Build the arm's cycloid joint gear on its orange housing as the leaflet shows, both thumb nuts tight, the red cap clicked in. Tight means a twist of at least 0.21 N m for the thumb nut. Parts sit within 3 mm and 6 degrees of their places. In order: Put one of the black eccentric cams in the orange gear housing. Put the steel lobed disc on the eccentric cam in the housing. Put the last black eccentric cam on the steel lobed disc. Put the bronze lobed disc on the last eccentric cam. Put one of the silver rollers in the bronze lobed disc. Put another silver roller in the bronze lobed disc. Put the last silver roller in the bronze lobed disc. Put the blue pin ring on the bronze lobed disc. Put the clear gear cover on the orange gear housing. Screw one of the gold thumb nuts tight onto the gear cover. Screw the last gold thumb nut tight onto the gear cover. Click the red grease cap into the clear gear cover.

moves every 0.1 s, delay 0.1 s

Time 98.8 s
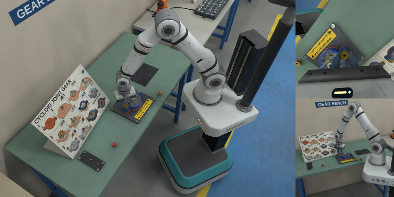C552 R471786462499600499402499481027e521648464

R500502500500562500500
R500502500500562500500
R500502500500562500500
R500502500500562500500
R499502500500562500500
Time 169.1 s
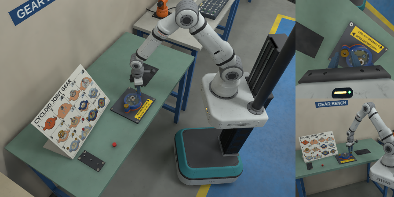C552 R487782491501600499516499401036e544651486

R485485458500480500500
R480491447500469500500
R479496441500461500500
R480499439500457500500
R479500440499455500500
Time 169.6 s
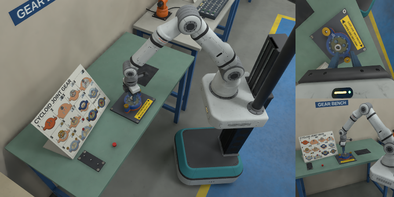C552 R478776466502600500562499421036e545650474

R477500441499453500500
R477500441499452500500
R478500440499452500500
R479502439499452500500
R479506440499454500500
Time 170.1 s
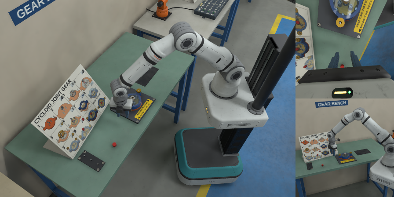C552 R466776434502600501600498496036e538659458

R479514443500457500500
R480523447500461500500
R485528459499468500500
R491528476499478501500
R496520491499488501500
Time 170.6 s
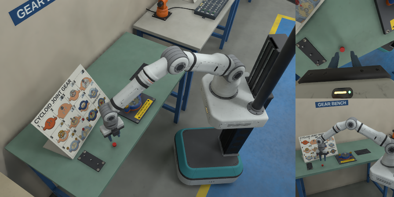C552 R457788406501600502577498563036e530680441

R499510498
hold
hold
R500499501
hold
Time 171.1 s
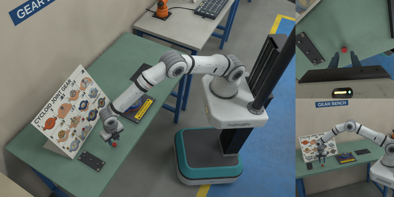C552 R457790406501600501575499566036e529682441

hold
R500499501
hold
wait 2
R499513500
R499525500
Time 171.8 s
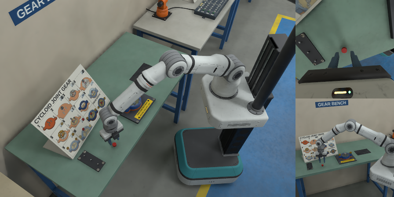C552 R456790406501600501575499566036e529682441

R499525501
R500514500
R501505500
hold
hold
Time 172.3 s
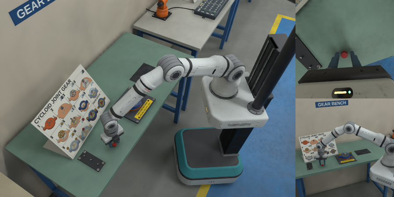C552 R456799406500600501575499566036e527688440

R500500500500500500464
hold
hold
hold
hold
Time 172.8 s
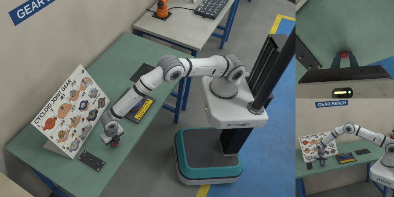C552 R456799406501600501575499566022e526688440

hold
R500498500
R500490500
R500481501
R501474500
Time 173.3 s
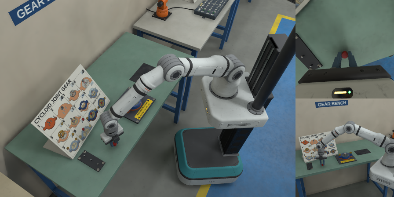C552 R456796406501600501575499566020e527685440

R501472500
R501482500
R500493500
hold
hold
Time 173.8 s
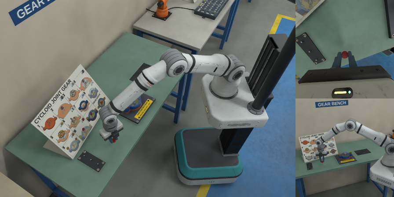C552 R456788406500600501575499566020e529681441

hold
hold
R502486507500499500500
R506472516500498500500
R511467532500498500500
R516475545500497500500
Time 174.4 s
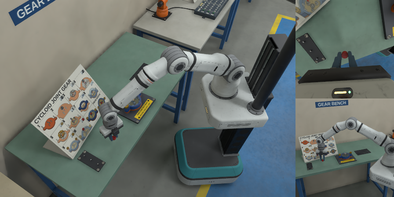C552 R458781411500600501574499568020e533672446

R518485554500496500500
R519491556500496499500
R519495556501496499500
R518497556501496500500
R519499557500496500500
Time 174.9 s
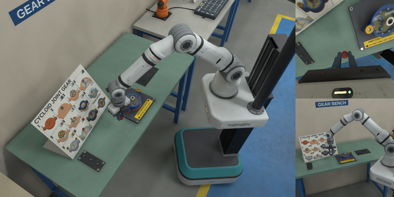C552 R466775436500600501570499572020e538659458

R519500558500496500500
R518501558501496500500
R517503556501496499500
R514506546501497499500
R510510534500498500500
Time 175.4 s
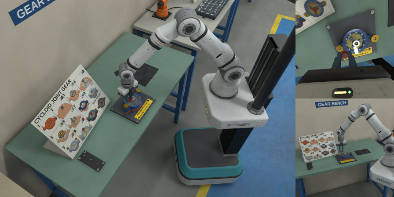C552 R475775466500600501564499577020e543651473

R505511518
R502510507
R500506501
hold
hold
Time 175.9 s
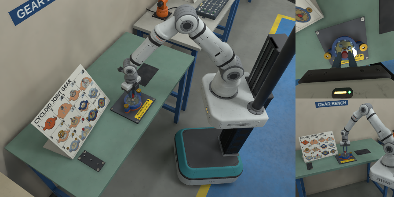C552 R478780476500600501563499578020e542652478

hold
R500500500
hold
hold
R500500499
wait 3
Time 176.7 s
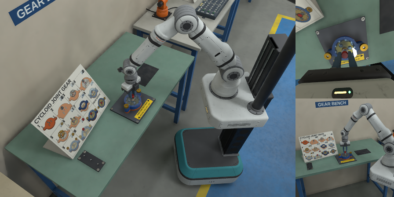C552 R478780475500600501563499578020e542652478

R500502501
R501505502
R500506501
R500504500
R500504500
R500505500
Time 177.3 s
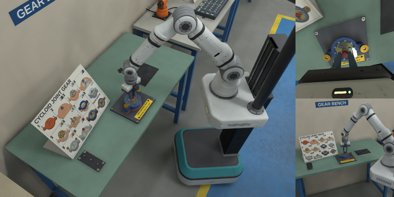C552 R478782476500600501563499578020e541653478

R500505500
R500505500
R500507500
R500509500
hold
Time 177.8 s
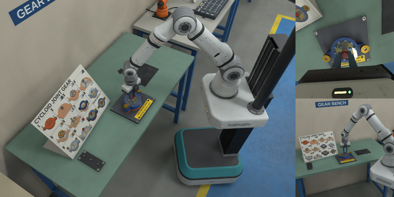C552 R478783475500600501563499578020e540654478

hold
R500504500
R500500500
hold
R500499500
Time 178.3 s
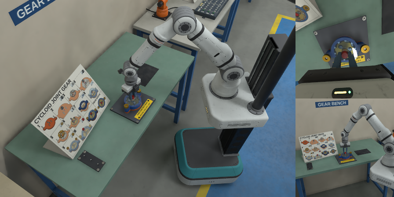C552 R478783475500600501563499578020e540654478

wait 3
R500500500
R500501500500500500514
R500501500500500500509
hold
hold
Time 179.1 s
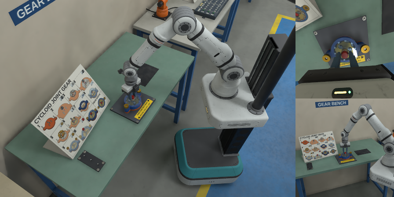C552 R478784475500600501563499578030e540654478

R501497500
R501484500
R501468499
R504455500
R510450500500500500530
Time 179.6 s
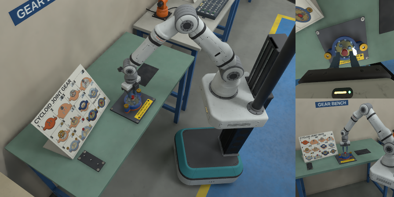C552 R478775475500600501563499578029e547648478

R522454500
R533463500
R536478500
R532490501
R519498501
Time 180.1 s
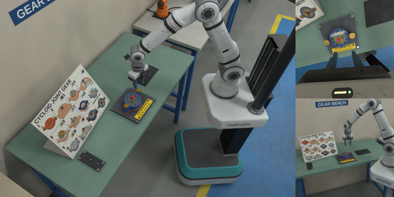C552 R491756475499600501563500578050e563638478

hold
hold
hold
hold
hold
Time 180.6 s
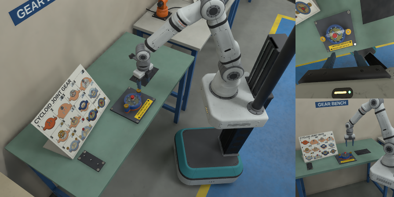C552 R495756476500600501563499578059e566636479

hold
hold
hold
hold
hold
